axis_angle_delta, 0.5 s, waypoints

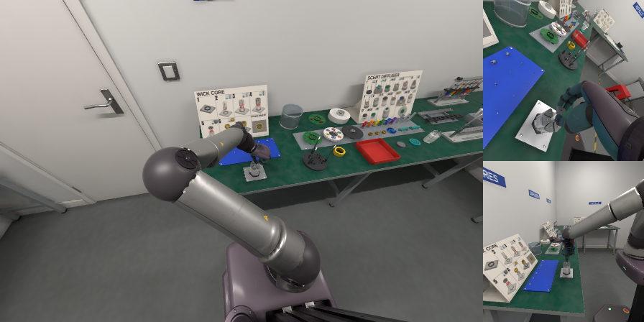R 492 -18 891, 1 1 -100, 4 -100 -1, 15, tips 16 32 124, 24 63 125, 6 62 125, -10 41 60, -21 40 54. Base. Head -9 52. Camera 17 144 1517, 61 -9 -78, -15 -99 0

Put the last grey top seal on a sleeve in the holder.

position: 0.1 0.1 -0.4; gripper: 0.1; thumb: 0.1 0.4 -0.1; index: 0.0 -0.1 0.0; middle: 0.0 -0.2 -0.1; ring: 0.0 0.0 0.1; little: 0.0 0.0 0.0
